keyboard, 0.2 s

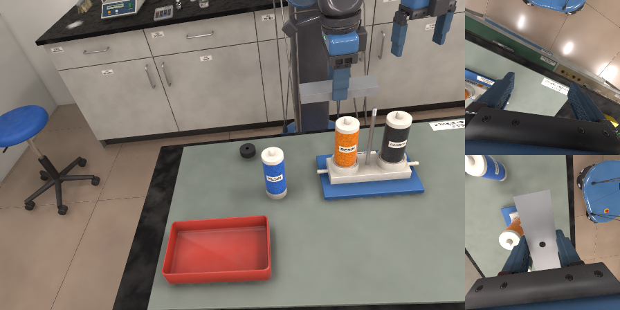R 150 391 599, 0 100 0, 4 0 100, 46. L 362 398 738, 0 100 0, 97 0 24, 94. Camera 594, -11 67 74, 99 17 0

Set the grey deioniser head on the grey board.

R> a17 f17 w12 x10
